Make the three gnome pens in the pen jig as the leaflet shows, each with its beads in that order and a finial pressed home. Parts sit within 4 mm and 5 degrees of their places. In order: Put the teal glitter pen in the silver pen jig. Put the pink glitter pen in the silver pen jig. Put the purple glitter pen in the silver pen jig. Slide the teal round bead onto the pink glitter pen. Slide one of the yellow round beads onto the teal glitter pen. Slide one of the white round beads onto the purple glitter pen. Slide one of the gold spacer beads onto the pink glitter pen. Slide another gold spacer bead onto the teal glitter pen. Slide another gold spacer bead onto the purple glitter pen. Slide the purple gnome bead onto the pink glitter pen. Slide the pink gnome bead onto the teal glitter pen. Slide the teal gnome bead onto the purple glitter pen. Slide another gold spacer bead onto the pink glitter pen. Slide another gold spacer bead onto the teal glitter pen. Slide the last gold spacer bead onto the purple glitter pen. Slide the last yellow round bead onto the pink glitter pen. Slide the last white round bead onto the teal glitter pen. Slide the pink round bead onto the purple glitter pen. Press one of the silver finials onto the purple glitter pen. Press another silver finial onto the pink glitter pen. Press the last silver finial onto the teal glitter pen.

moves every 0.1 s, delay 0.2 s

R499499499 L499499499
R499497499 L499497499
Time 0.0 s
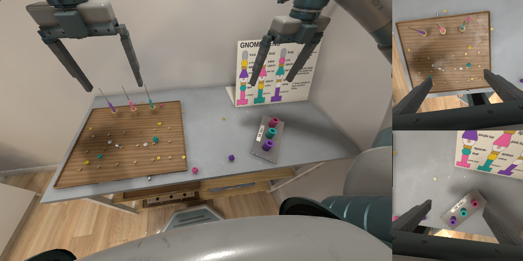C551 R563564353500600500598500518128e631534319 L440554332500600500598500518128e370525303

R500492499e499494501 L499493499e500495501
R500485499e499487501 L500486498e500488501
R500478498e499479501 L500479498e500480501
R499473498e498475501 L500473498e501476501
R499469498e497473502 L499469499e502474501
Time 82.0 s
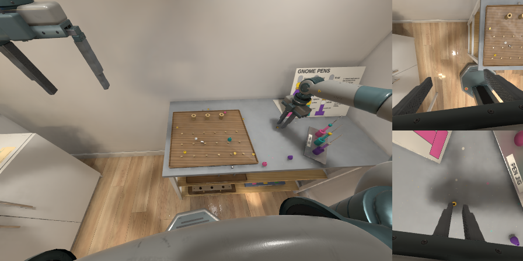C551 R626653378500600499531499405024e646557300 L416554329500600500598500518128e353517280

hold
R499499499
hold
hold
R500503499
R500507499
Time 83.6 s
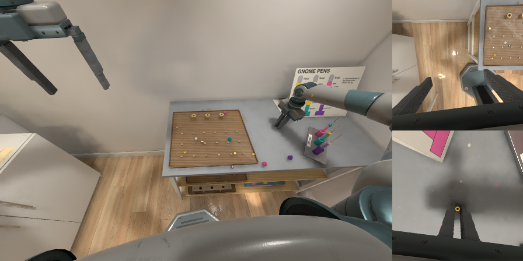C551 R625658379500600500531500405013e645559302 L416554329500600500598500518128e353517281

R499493499
R499487500
R499483500
R499484499
R499488498
hold
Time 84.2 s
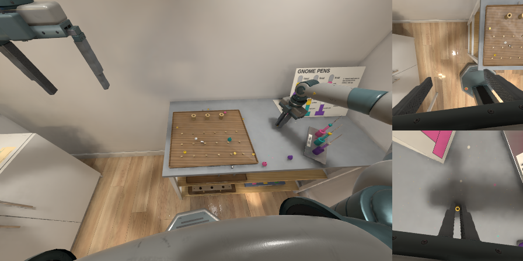C551 R625654379500600500531500405013e646558301 L416554329500600500598500518128e353517280

hold
hold
R505494497
R512487495
R524477491
R535469487
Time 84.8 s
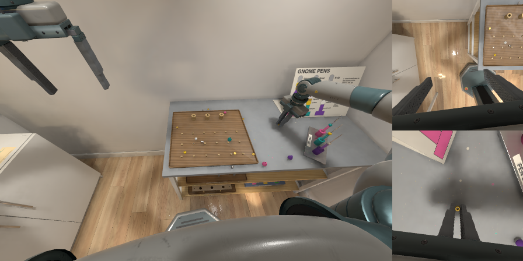C551 R626652379500600500531500405013e647557299 L416554329500600500598500518128e353517280

R542462485
R545458485
R546458484
R545458484
R545459484
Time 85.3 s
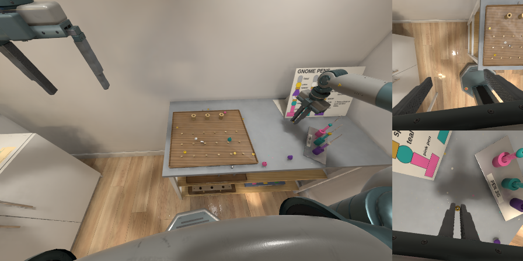C551 R645635373500600501531501405013e653553289 L416554329500600500598500518128e353517281

R545459484
R547459484
R547459483
R545463484
R539471486
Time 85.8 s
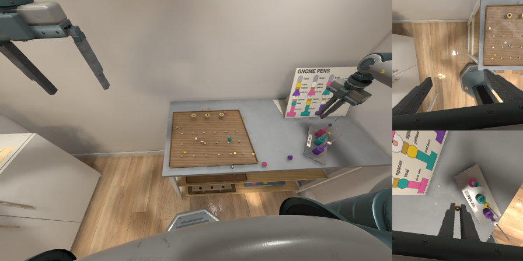C551 R664619367499600500531501405013e656550281 L416554329500600500598500518128e353517281

R526488491
R514504495
R504508498
hold
R499500498
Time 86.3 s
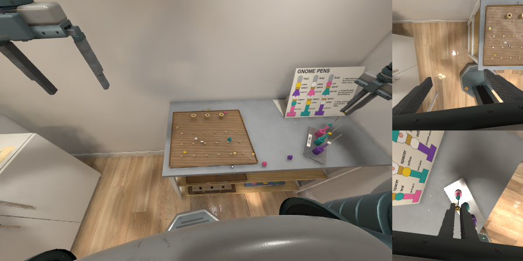C551 R678612363499600500531500405013e656549280 L416554329500600500598500518128e353517281

hold
hold
R499500499
R499502500
R499504500
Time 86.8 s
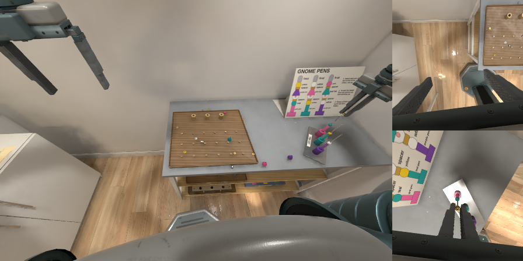C551 R678613362500600500531500405013e656549280 L416554329500600500598500518128e353517281

R499506499
R499507499
R499510499
R499517499
R499525499
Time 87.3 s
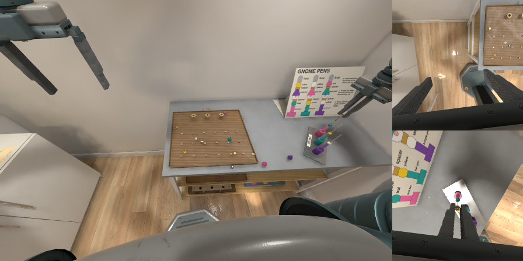C551 R678616363500600500531500405013e656550280 L416554329500600500598500518128e353517281

R499530498
R499531498
R499524498
R499514499
hold
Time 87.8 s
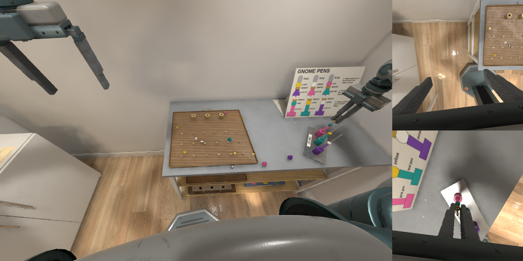C551 R678628362500600500531500405013e656552280 L416554329500600500598500518128e353517281

R499500499
hold
hold
R499498498500500500525
hold
hold
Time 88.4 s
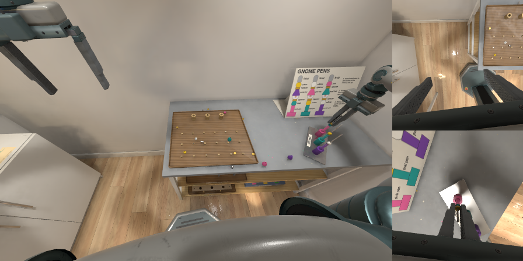C551 R678631362500600500531500405013e656552280 L416554329500600500598500518128e353517281

hold
R495498498
R488497496
R474497494
R457498494500502500500
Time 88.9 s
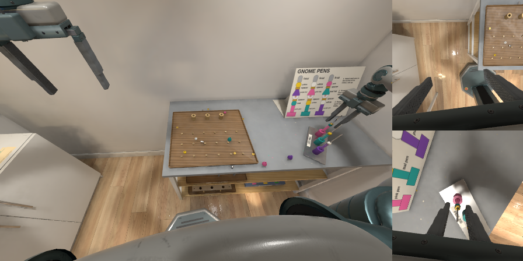C551 R677631362500600500531500405038e656552279 L416554329500600500598500518128e353517281

R443501496500503500500
R436503499500504500500
R433505500500504500487
R432506501500504501500e496499512 Le501501502
R432508498500504501500e496499514
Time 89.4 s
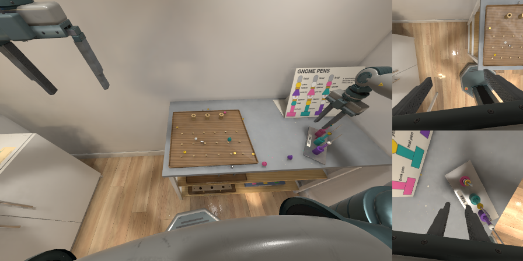C551 R653632361501600500527500404024e657552277 L416554329500600500598500518128e353517281

R434508493500505501500e496499513
R435511487500505501500
R436512482500505501500
R437515479500504501500
R438515476499504501500
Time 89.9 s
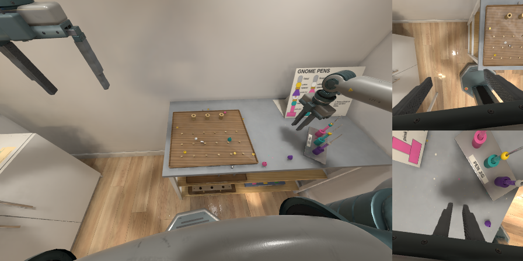C551 R626636359501600500521500402025e656552281 L416554329500600500598500518128e353517281

R440516474499505501500
R441516471500505501500
R443517469500505501500
R444517467500504501500e490505522
R446518467500504501500
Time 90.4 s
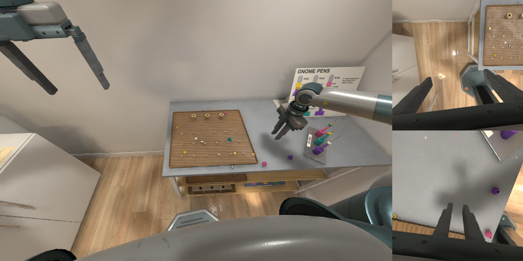C551 R599644348501600500513500401025e653555288 L416554329500600500598500518128e353517281

R447518466500504501500
R455516469500504501500
R466511476
R480506485
hold
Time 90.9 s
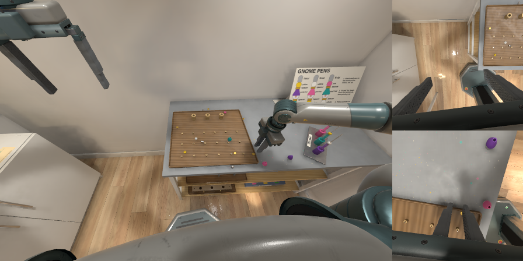C551 R575652333500600500507500400025e648558298 L416554329500600500598500518128e353517281

R497500496
hold
hold
R500499500500501500500
hold
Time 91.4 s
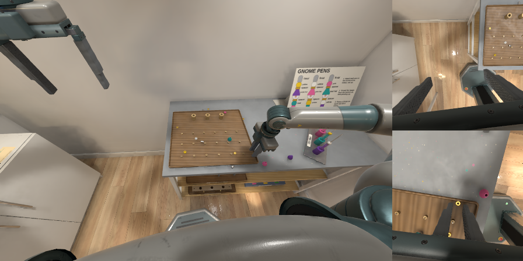C551 R572653331500600500507500400025e647559300 L416554329500600500598500518128e353517281

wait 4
R500500499
hold
hold
hold
R500503499
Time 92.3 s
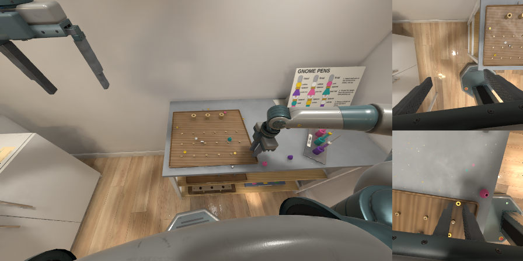C551 R572653331500600500506500400025e647559300 L416554329500600500598500518128e353517281

R499507498
R499510498
R500509499
R500506500
hold
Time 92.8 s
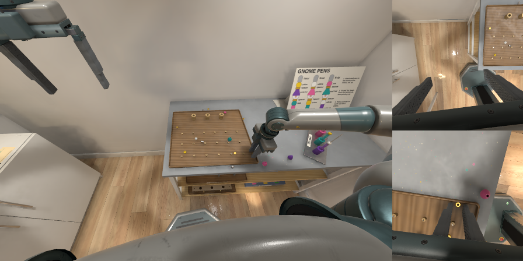C551 R572656331500600500506500400025e646561300 L416554329500600500598500518128e353517281

hold
R500499499500500500485
hold
hold
hold
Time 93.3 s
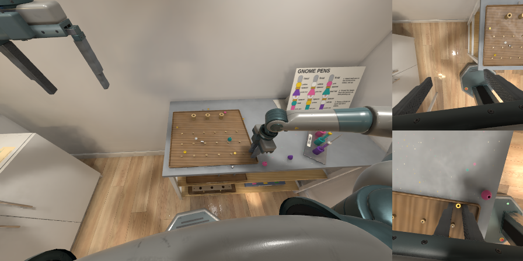C551 R572657331500600500506500400013e646561300 L416554329500600500598500518128e353517281

R500498499
R500493499
R500487499
R499483499
R499483499
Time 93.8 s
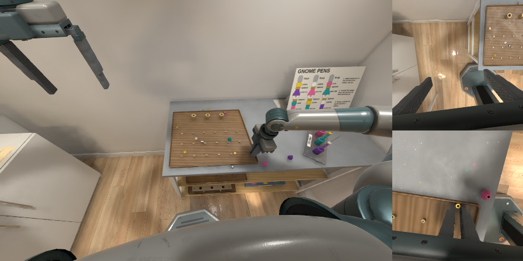C551 R572654331500600500506500400012e647560300 L416554329500600500598500518128e353517281

R500488499
R500494499
hold
hold
R508496500
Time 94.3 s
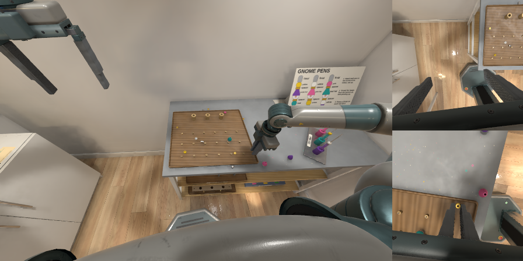C551 R572651331500600500506500400012e647559299 L416554329500600500598500518128e353517281

R518492502
R534485505
R547479506
R556474509
R559473510
R560472511
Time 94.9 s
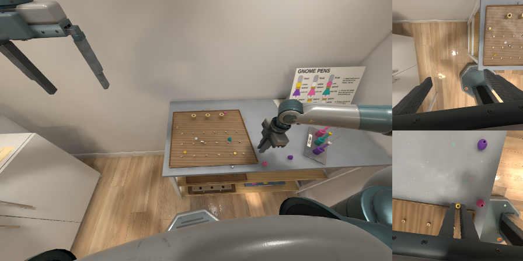C551 R585645333500600500506500400012e655555285 L416554329500600500598500518128e353517281

R561472511
R561472511
R561472511
R559473511
R558475510
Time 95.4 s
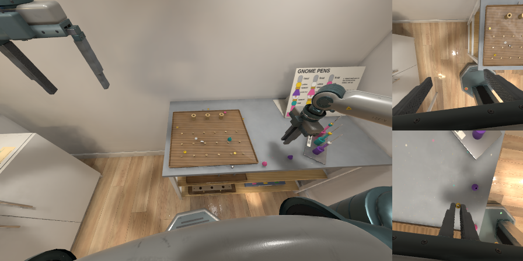C551 R613633339499600500506500400012e660551267 L416554329500600500598500518128e353517281

R558474510
R558471510
R559470510
R559471509
R558473508
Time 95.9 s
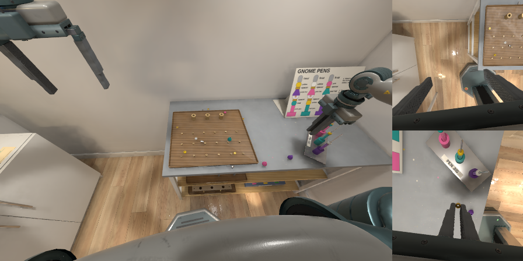C551 R640621344499600500506500400012e661549261 L416554329500600500598500518128e353517281

R555476507
R541487505
R526498504
R512503501
hold
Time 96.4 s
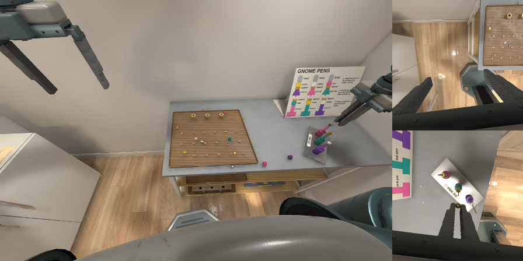C551 R664612348499600500506500400012e661549263 L416554329500600500598500518128e353517281

hold
R499499499
hold
hold
hold
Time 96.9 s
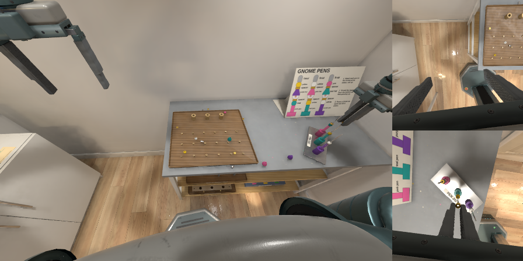C551 R666613348500600500506500400012e661549263 L416554329500600500598500518128e353517281

hold
R498498499
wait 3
R501499499
R502500499
R502501499
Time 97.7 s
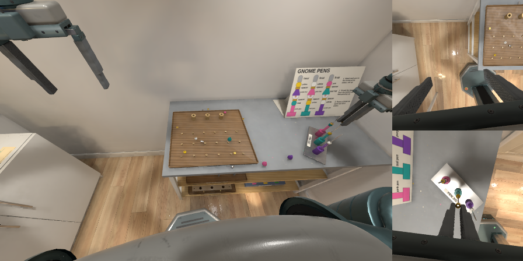C551 R666613348500600500506500400012e661549263 L416554329500600500598500518128e353517281

R501501499
R500501499
R499502499
R499505498
R499509498
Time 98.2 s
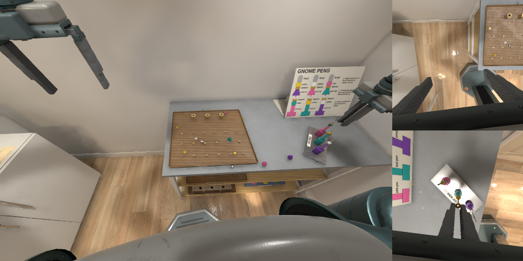C551 R666614348500600500506500400012e661549263 L416554329500600500598500518128e353517281

R499518498
R499526500
R499532499
R499532498
R499523498
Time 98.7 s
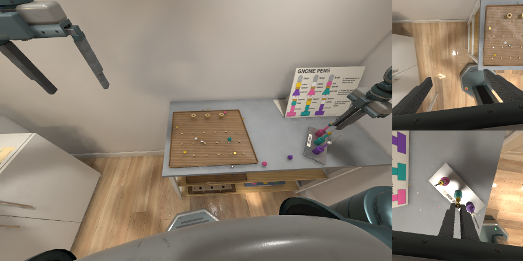C551 R666624348500600500506500400012e661549264 L416554329500600500598500518128e353517281

R499513498
hold
R499501498
hold
hold
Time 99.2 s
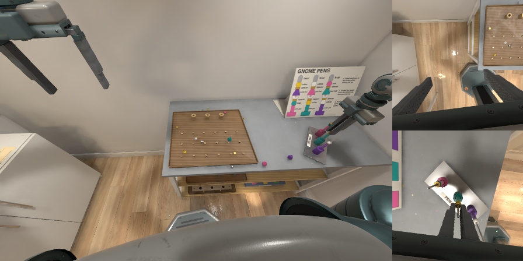C551 R666631348500600500506500400012e661550264 L416554329500600500598500518128e353517281

hold
R499498499500500500526
hold
hold
hold
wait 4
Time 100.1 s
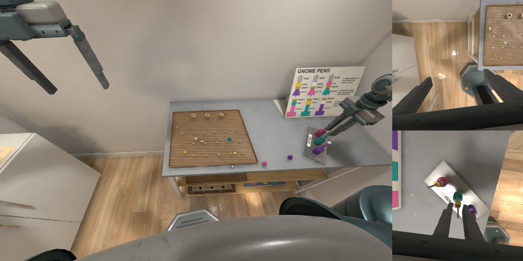C551 R666631348500600500506500400038e661550264 L416554329500600500598500518128e353517281

R498498499
R491498499
R481498500
R466502507
R454506517
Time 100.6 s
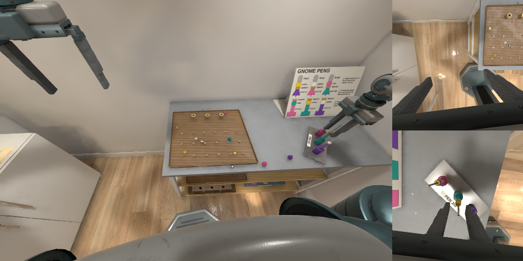C551 R663630348500600500506500400038e661550264 L416554329500600500598500518128e353517281

R446511526
R444514531500500500486
R445516532
R446517532
R446516532e482509546
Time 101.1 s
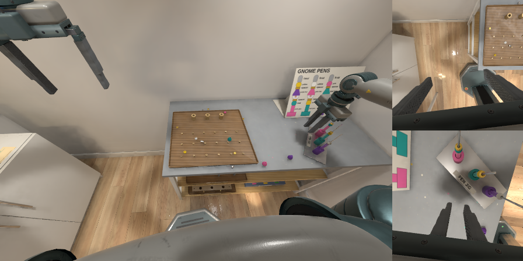C551 R639637361500600500506499400024e657553277 L416554329500600500598500518128e353517281

R444515531
R444514533
R444515533
R444515533
R443514533
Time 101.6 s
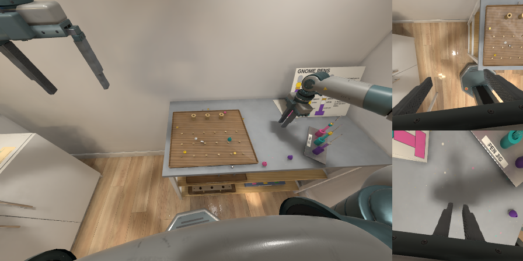C551 R614645376500600499506499400024e648558298 L416554329500600500598500518128e353517281

R444514533
R444515534
R446515533e458511544
R450514531
R460510524
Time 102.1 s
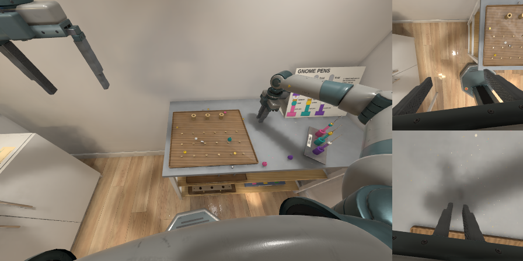C551 R589652392500600499506499400024e632564318 L416554329500600500598500518128e353517280

R472506515
R485502507
hold
hold
R500499499
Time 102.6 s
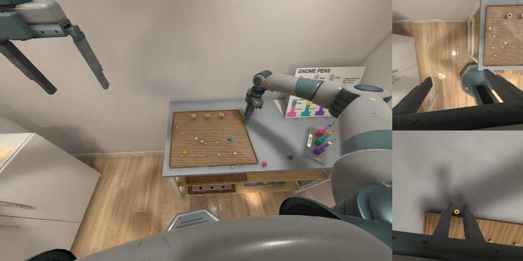C551 R580654397500600500506500400024e622566326 L416554329500600500598500518128e353517280

hold
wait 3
R501499499
hold
hold
hold
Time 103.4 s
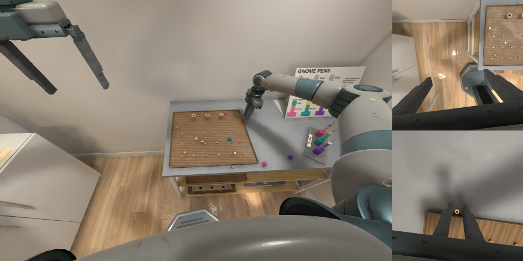C551 R580654397500600500506500400024e622566326 L416554329500600500598500518128e353517280

R497502498
R495506497
R494509497
R495509497
R497506498
hold
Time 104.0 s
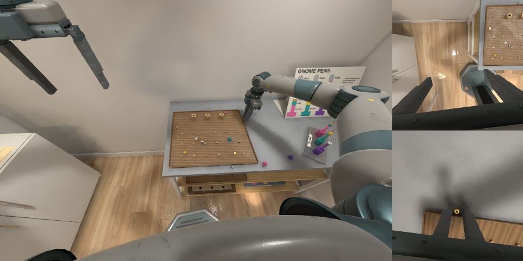C551 R578657397500600500506500400024e622567327 L416554329500600500598500518128e353517280

hold
R499499499500500500486
hold
hold
hold
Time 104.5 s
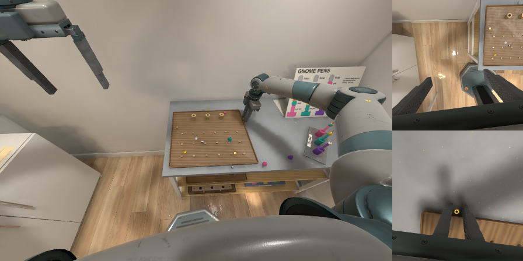C551 R578658397500600500506500400012e621568327 L416554329500600500598500518128e353517280

R501498499
R501493499
R502487499
R503483499
R503484499
R502488499
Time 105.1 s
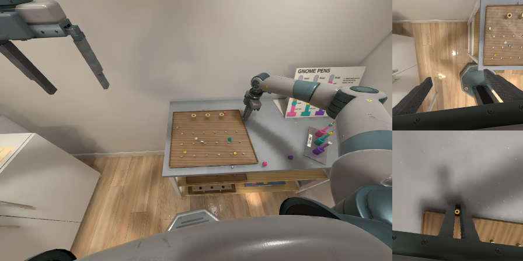C551 R578656397500600500506500400012e622566326 L416554329500600500598500518128e353517280

hold
hold
hold
R505495495
R512489489
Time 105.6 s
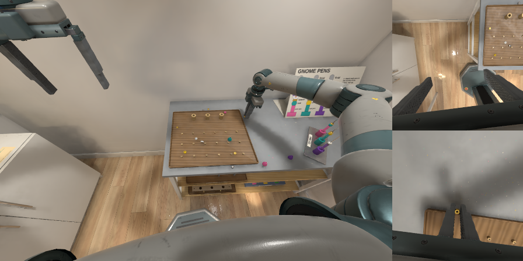C551 R579652397500600500506500400012e623565326 L416554329500600500598500518128e353517280

R524480480
R533474472
R541469466
R544468464
R545468463
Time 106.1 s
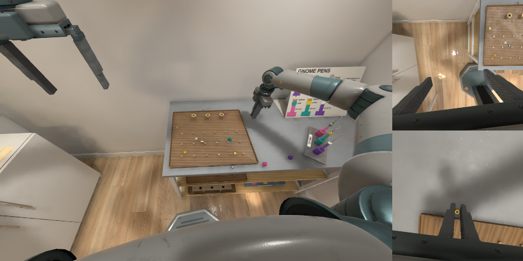C551 R590644388500600500506500400012e634561316 L416554329500600500598500518128e353517280

R545468463
R545469463
R546470463
R547471463
R548471464
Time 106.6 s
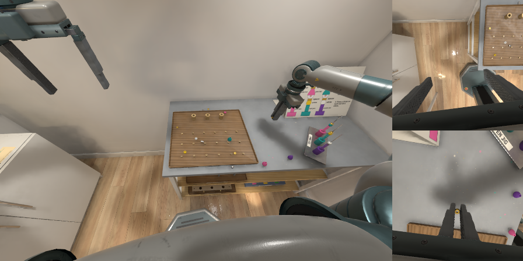C551 R611630372500600500506500400012e649554295 L416554329500600500598500518128e353517281

R547473463
R547476462
R547478461
R548480460
R549481460
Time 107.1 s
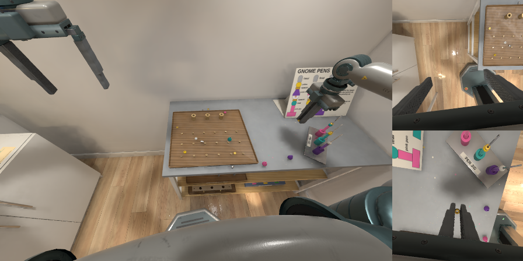C551 R633619355500600500506500400012e658550274 L416554329500600500598500518128e353517281

R549482460
R548484461e507500460
R544486463e505502464
R533494472
R520502483
